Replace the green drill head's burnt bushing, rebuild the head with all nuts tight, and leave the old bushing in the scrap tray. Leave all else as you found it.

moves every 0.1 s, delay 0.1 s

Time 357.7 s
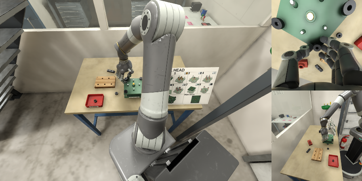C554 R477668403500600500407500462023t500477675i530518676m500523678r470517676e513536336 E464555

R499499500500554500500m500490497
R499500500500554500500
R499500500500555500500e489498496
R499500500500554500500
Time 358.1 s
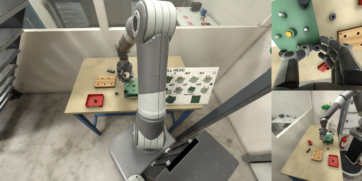C554 R477667403500600500415500553024t500477676i530517676m500524679r470516676e508535334 E464555

R499500500500554499500
R499500501500554499500
R499500501501554500500
R499500501501555500500
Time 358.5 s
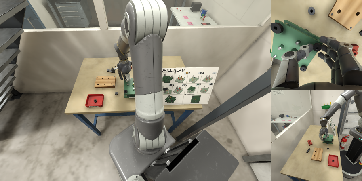C554 R477667403500600500472500596023t500477675i530517676m500523679r470516676e502534332 E464555

R499500501500555500500
R499500501500554500500
R500500501501554500500e491500497
R500500501501554500500
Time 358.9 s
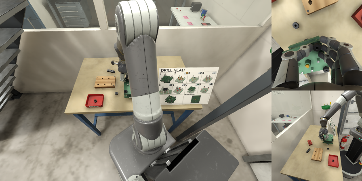C554 R477667403500600501561500579024t500477675i530517676m500525679r470516676e497534330 E464555

R503500499499555500500
R505500496499556500500t500510496m500489497
R506501492498556500500t500509497i500498500m500488497r500498500
R505500487497557500500t500506498r500497500
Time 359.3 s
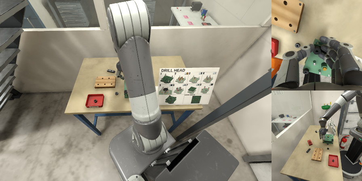C555 R477667406499600503600500510013t500484673i530516676m500520679r470519677e492535328 E464555

R501500482496557500500t500503499i500499500
R498500485498556500500t500501500i500500501m500498499r500496500
R498502489498556500500t500502500i500501501m500496499r500499500
R497503492498555500500t500502500i500502501
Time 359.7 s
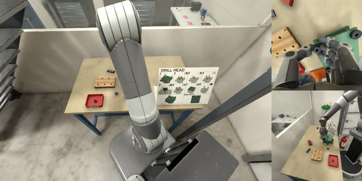C554 R478667405499600502579502439019t500480675i530515677m500522679r470515677e485535327 E464555

R496503493498554500500t500502500r500502501e484504497
R495502495499551500500t500502500m500495499e485504497
R496502497499532500500t500502499i500499500m500498499r500499500
Rt500501500i500500499m500500499r500500499
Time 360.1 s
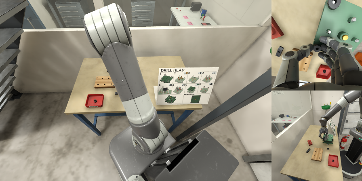C554 R478667404500600501514501401023t500477676i530517677m500523680r470517678e479536326 E464555

Rt500500499i500502500m500501499r500501499
Rt500498499i500504500m500502500r500504500
Rt500497499i500505500m500503500r500505500
R500501499500500500500t500495500i500507501r500507501
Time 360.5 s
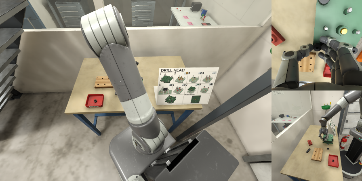C554 R477667403500600500511500401026t500475676i530519677m500525679r470518677e479537326 E464555

Rt500495500i500506501m500503499r500506501
R501501500500497500500t500497500r500505501
R500501500500480500500t500499500
R500500500500461500500
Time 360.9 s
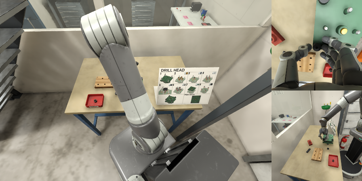C554 R477668403500600500516500401032t500471676i530525678m500527678r470525678e480536326 E464555

R500500500500453500500i500501500
R500500500500452500500m500499500
R500500500500452500500
R500500500500453500500t500504500i500496500m500496500r500496500
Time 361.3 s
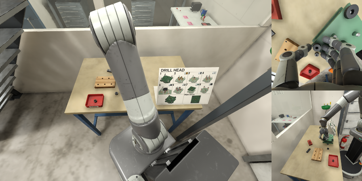C554 R477668403500600500577500436033t500471676i530526678m500527678r470525678e486535328 E464555

R500500500500453500500m500496500
R500500500500456500500t500508500i500495500m500492500r500495500
R500500500500473500500t500504500i500495500m500495500r500495500
Rt500499500i500495500m500501500r500496500
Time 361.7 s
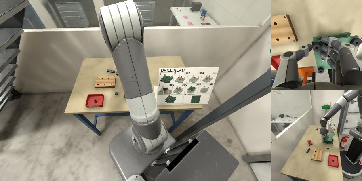C554 R477668403500600500600500497024t500475676i530521678m500523678r470521678e490534329 E464555

R500500500500499500500i500495500m500501500r500496500
R500500500500502500500t500509497i500498499m500495498r500498499
R500500500500514501500t500524491i500491496m500486496r500491496
R500500500500526501500t500536482i500485493m500479492r500484493
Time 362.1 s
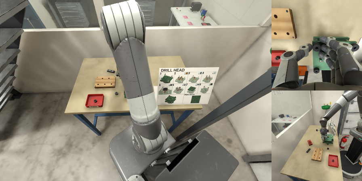C554 R477667403500600500600500492023t500477675i530516677m500523678r470516677e490534329 E464555

R501500500500531500500t500537480i500484493m500476491r500483493
R502500499500532500500m500474490e495501498
R503500499500533500500t500532483i500495499m500472490r500495499
R504500498500533500500t500528485i500500501m500473491r500500501
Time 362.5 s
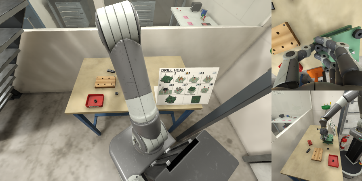C554 R477667403500600500588500452021t500482674i530501670m500526678r470500670e487535328 E464555

R503500497500532500500t500526487i500503502m500475492r500503502
R503500497500533501500t500524489i500504502m500477494r500504502
R503500497500533501500t500522490i500504502m500478494r500504502
R502500496500532501500t500521491m500477493
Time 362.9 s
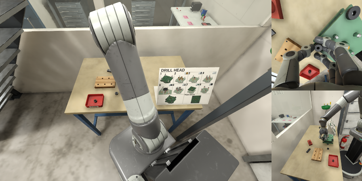C554 R477667404500600500555500417021t500482675i530503672m500526679r470502672e482536327 E464555

R502501496500532500500t500520491i500503501r500503501
R501501496500531500500t500519492m500479493r500503501
R501500497500519500500t500518492i500503501m500480494r500503501
R500500497500507500500t500517493
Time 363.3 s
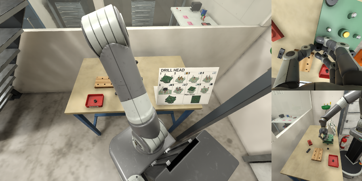C554 R477667404500600500514500401021t500480675i530506674m500525679r470506674e478537326 E464555

hold
hold
R500500499
hold
hold
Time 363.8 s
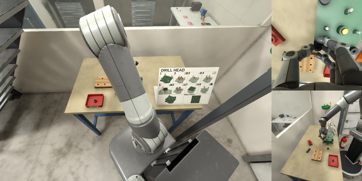C554 R477667404500600499511499401021t500481675i530507674m500525679r470507674e478537326 E464555

R500500499
R500500500
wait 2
Rt500518492i500499500m500479493
Rt500517493
R500500498t500508497m500490497
R500501497t500499500i500501500m500500501
R500501497t500498500i500503500m500502500r500502500
Rt500498500i500504500m500504500r500503500
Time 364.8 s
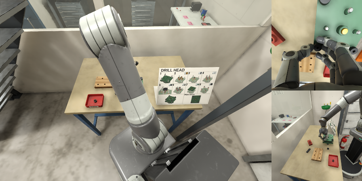C554 R477667403500600500511500401025t500477676i530508674m500526679r470508674e478537326 E464555

Rt500498499i500505500m500505500r500505500
Rt500495500i500511502m500507500r500512502
Rt500494500i500513503m500507500r500513503
Ri500512503r500512503
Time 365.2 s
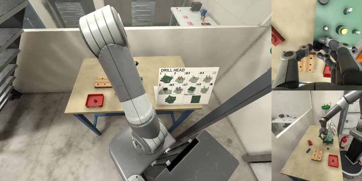C554 R477667403500600500511500401033t500473676i530517675m500530678r470517676e478537326 E464555

Rt500498500i500508502r500508502
R500500500500485500500m500502500
R500500500500463500500r500503501
R501500500500450501500
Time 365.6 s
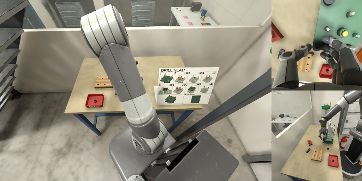C554 R477667403501600500537500407038t500471676i530525677m500533678r470525678e480536326 E464555

R500500500500446501500i500501501m500499500
R500500500500445500500
R500500500501445500500m500498500
R500500500500446500500
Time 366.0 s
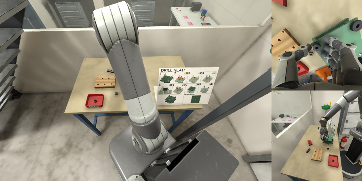C554 R477667403500600500594500465037t500471676i530526678m500532678r470526678e487535328 E464555

R500500500500446500500t500501500i500499500r500499500
R500500500500446500500t500505500i500495500m500491500r500495500
R500500500500446500500m500489500
R500500500500461500500t500505500i500495500m500494500r500495500
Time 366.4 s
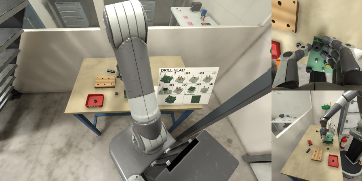C554 R477667403500600500589499546028t500474676i530523678m500525678r470522678e493534329 E464555

R500500500500484500500t500501500m500495500
R500500500499508501500t500506498i500497499m500498499r500498499
R500500500499528501500t500515494i500493497m500493497r500494497e498501500
R500500500500538500500t500527488i500487495m500486495r500488495
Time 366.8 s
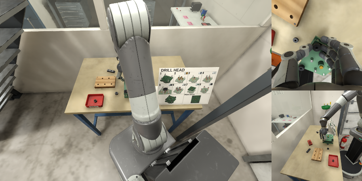C554 R477667403500600500591500542023t500476675i530518677m500523678r470518677e493534330 E464555

R501500500500541500500t500536481i500482493m500479492r500483493
R502500500500539500500
R503500500500535500500t500534482i500490497m500474491r500490497
R504500500500533500500t500532483m500472490
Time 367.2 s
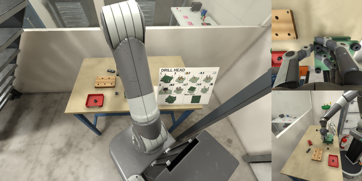C554 R477667403500600500599500485021t500482674i530501671m500526678r470502671e489534328 E464555

R504500499500532500500t500530484i500499500r500498500
R504500498500532500500t500528486i500501501m500475492r500501501
R504500498500533501500t500525488i500503501m500477493r500503502
R504500497500532501500t500523489i500504502m500478494r500504502
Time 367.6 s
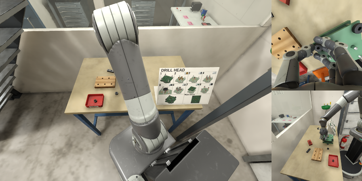C554 R477667404501600500580500441021t500482674i530501671m500526678r470501671e485535327 E464555

R503500497500532501500t500522490
R503500497500532500500t500521491i500503502m500477493r500503502
R502500497500532500500t500520491i500503501
R502500497500532501500t500519491m500479493r500502501e494500497
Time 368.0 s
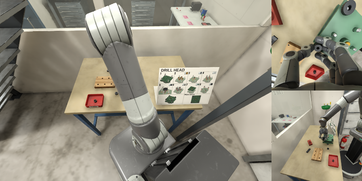C554 R477667404500600500538500407021t500481675i530505673m500525678r470505674e481536326 E464555

R501500497500532501500t500518492i500502501
R501500497500524500500i500502501m500480494r500502501
R500500496500511500500t500517493
Rr500502500
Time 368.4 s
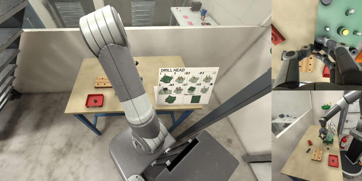C554 R478667404500600500511500401021t500480675i530507674m500525678r470507674e478537326 E464555

Rm500481494
R500500499500500500500t500517493i500501500r500501500
hold
hold
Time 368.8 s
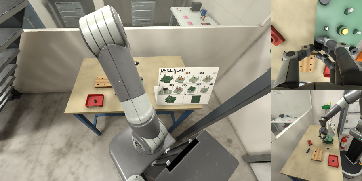C554 R478667404500600500510500401021t500480675i530508674m500525679r470508674e478537326 E464555

hold
hold
R500500500
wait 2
Rt500518493i500499500m500479494r500499500
R500500499t500512496m500486496
R500500498t500503499i500499500m500497499r500499500
R499501496t500499500i500502500m500501500r500502500
Rt500498500i500504500m500502500r500504500
Rt500497499i500505500m500504500r500505500
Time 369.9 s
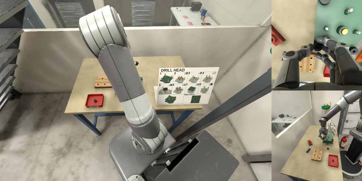C554 R477667403500600500511500401024t500478676i530508674m500526679r470508674e478537326 E464555

Rt500496499i500509501m500506500r500509501
Rt500495499i500512502m500507499r500512502
Rt500495500i500512503m500507500r500512503
R500500500i500509503r500509503
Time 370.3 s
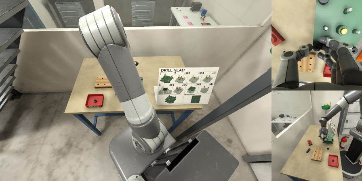C554 R477667403500600500511500401034t500473675i530518675m500530678r470518676e478537326 E464555

R500500500500493500500t500499500i500506502
R501500500500472500500r500503501
R501500500500453500500m500501500
R501500501500447500500m500500501
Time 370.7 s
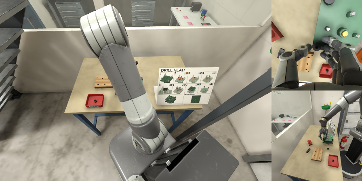C554 R477667403500600500548500412039t500471675i530525678m500533678r470525678e481536327 E464555

R500500501500446500500m500499500
R499500500500445500500
R500500500500446500500m500499500
R500500500500446501500m500498500
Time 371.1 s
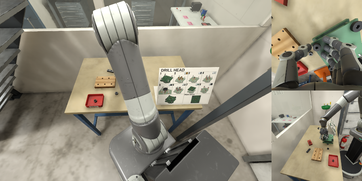C554 R477667403501600500597499477038t500471675i530525678m500533678r470526678e488535328 E464555

R500500500500446501500t500504500i500496500m500494500r500495500
R500500500500446500500m500488500
R500500500500453500500i500495500m500489500r500495500
R500500500500474500500t500504500m500495500r500497500
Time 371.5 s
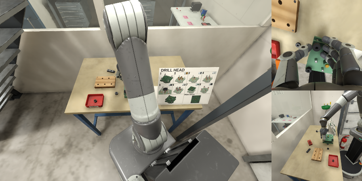C554 R477667403500600500588500547028t500474675i530522678m500525678r470522678e493534330 E464555

R501500500500498500500t500501500i500499500r500499500
R500500500500520500500t500514495i500494498m500494498r500493498e499500500
R500500500500535500500t500526489i500488495m500486495r500487495
R501500500500541501500t500536481i500481493m500479492r500481492
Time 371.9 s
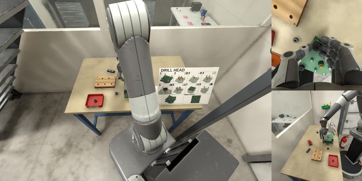C554 R477667403500600500591500541023t500477675i530518677m500523678r470517677e493534329 E464555

R501500501500540500500m500478491
R503500501500537500500t500534482i500489496m500474490r500489496
R504500500500534500500t500532483m500472490r500495499
R504500500500533501500t500530484i500498500r500498500
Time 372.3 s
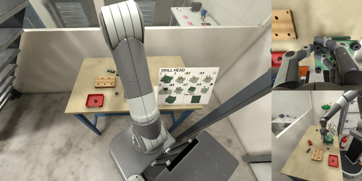C554 R477667403501600500599499485021t500482674i530501671m500526678r470500670e488535328 E464555

R504500499500533501500t500528486i500501501m500472491r500501501
R504500498500533501500t500526488i500502502m500472491r500502502
R504501496499533500500t500522490i500503502m500472491r500503502
R504501496499533500500t500520491i500504502m500473491r500503502
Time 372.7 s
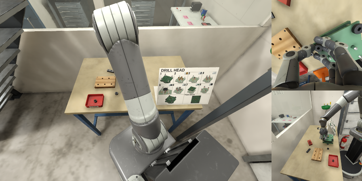C554 R477667404500600501580500440021t500483673i530501672m500527679r470500671e484535327 E464555

R503502496500533500500t500518492i500504501m500475491r500504501
R503502496500533500500t500516493i500504501m500476491r500504501
R501502495499533500500t500515494i500503501m500477492r500504501
R501503496499533500500
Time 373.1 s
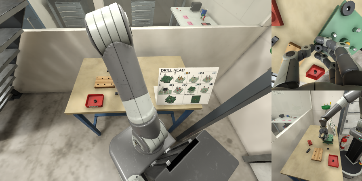C554 R477667404500600501537501407021t500482674i530506673m500526679r470505673e480536326 E464555

R502503497499529500500t500518492r500500501e493503499
R502503497499517500500t500519492i500499500m500477492r500499500
hold
hold
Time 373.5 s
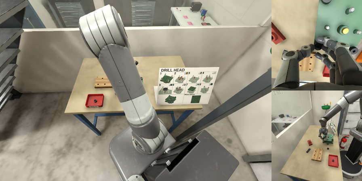C554 R477666404500600501511501401021t500482674i530506674m500526679r470505674e478537325 E464555

R501500500500500500500t500518493
Ri500501500
R501500499t500518493i500499500m500475491r500499500
hold
R500500500500500500500
hold
Ri500499500m500473491r500498500
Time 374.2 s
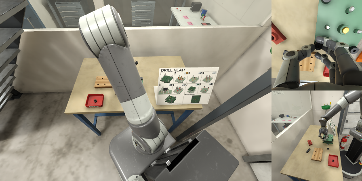C554 R477666404500600501512501401020t500483674i530504674m500527680r470503674e478537325 E464555

hold
Rt500516494m500476492r500499500
R502502498t500507498m500490497
R503503496499502499500t500499500i500501500m500501500r500502500
R503504496t500498500i500503500m500502500r500503500
Rt500498499i500504500m500504500r500505500
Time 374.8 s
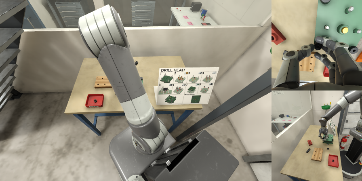C554 R477667404500600501511501401025t500479676i530505673m500527680r470504673e478537325 E464555

R502502498499500500500t500498499i500505500m500505499r500505500
Rt500494499i500514502m500507499r500515502
Rt500493500i500515504r500516504
R500501499t500493501i500514504m500503499r500515504
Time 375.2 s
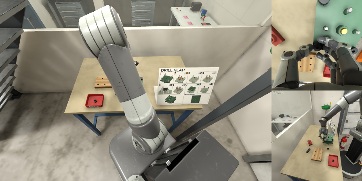C554 R477667403500600500511500401035t500474675i530516675m500532679r470516675e478537326 E464555

R500500499500498500500t500497501i500509503
R500500500500482500500t500500501m500500499r500505501
R500500500500462500500t500501500m500498500
R500499500500452500500m500495500
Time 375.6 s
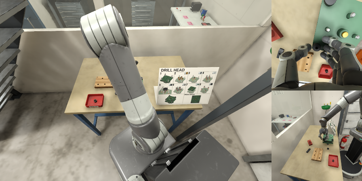C554 R477667403500600500539500408038t500471676i530525678m500533678r470525678e480536326 E464555

R500499500500449500500i500501500m500493500
R500500500500449501500
R500500500500449501500m500497500
R500500500500449500500
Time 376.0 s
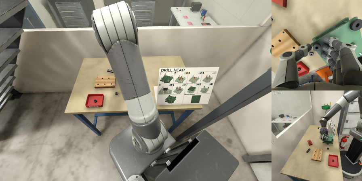C554 R477667403500600500596500472032t500471676i530526678m500526678r470526678e487535328 E464555

R500500500500449500500
R500500500500449500500
R500500500500449500500
R500500500500449500500
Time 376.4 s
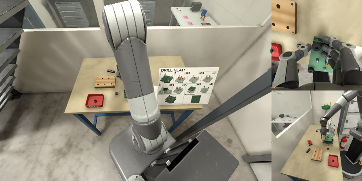C554 R477667403500600500587500549032t500471676i530526678m500526678r470526678e492534329 E464555

R500500500500449500500e516499505
R500500500500449500500
R501500500499449500500
R500500500499449500500
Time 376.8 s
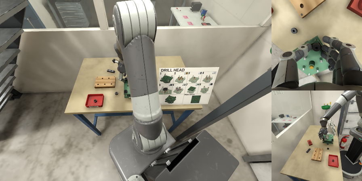C554 R477667403500600500536500593032t500471676i530526678m500526678r470526678e498534331 E464555

R500500500500449500500
R500500500500449500500
R500500500500449500500
R500500500500450500500
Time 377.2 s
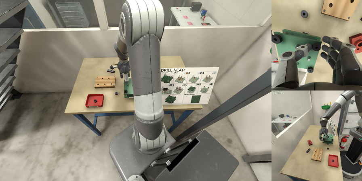C554 R477667403500600500459500591032t500471676i530526678m500526678r470526678e503534332 E464555

R500500500500451500500t500502500i500498500m500498500r500498500
R500500500500467500500t500510500i500495500m500490500r500490500
R500500500500488500500
Rt500501500i500495500m500496500r500496500
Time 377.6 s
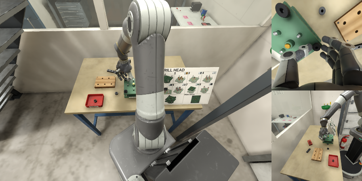C554 R477667403500600500421500561024t500476677i530522678m500522679r470518678e506534333 E464555

Rt500498499i500495500m500501499r500497500
R500501500500511500500t500498499i500495500m500501499
R500501500500524500500t500515495i500495498m500492498r500494498
R500500500500530500500t500529488i500489495m500483495r500487495
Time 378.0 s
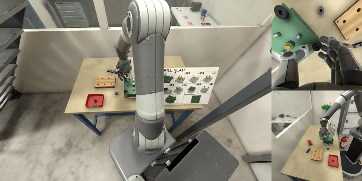C554 R477667403500600500433500574025t500475675i530517678m500523678r470516678e505534333 E464555

R499500500500532500500t500540480i500483492m500476492r500481492
R499500501500532500500m500475490
R497499502500532500500t500534482i500492497m500473490r500492497
R497499504500532500500t500530485i500499500r500499500
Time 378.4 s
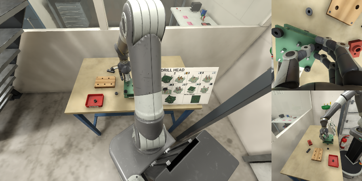C554 R478667402501600500475500597020t500482674i530501671m500526679r470498670e502534332 E464555

R496499505501532501500t500525488i500503502m500473490r500503502
R495499505501532500500t500521491i500505503m500476492r500505503
R494499505501531500500t500520491i500506503m500481494r500506503
R494499506500522500500t500518492i500507503m500482495r500505502
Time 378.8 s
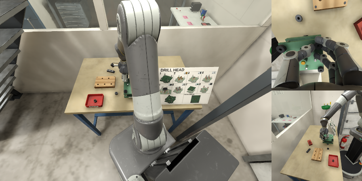C554 R478667402500600500527500596020t500482675i530506673m500525679r470503673e499534331 E464555

Rt500517493m500483495r500504501
Rt500516493i500504501m500483495r500503501
Rr500503501
R499501501500500500500m500484495
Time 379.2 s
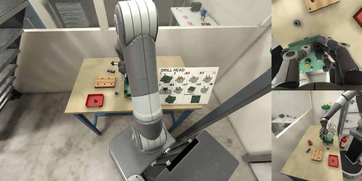C554 R478667402501600499530501595021t500481675i530510675m500525680r470506674e498534331 E464555

Rt500516493
hold
hold
R500500500500500500500
hold
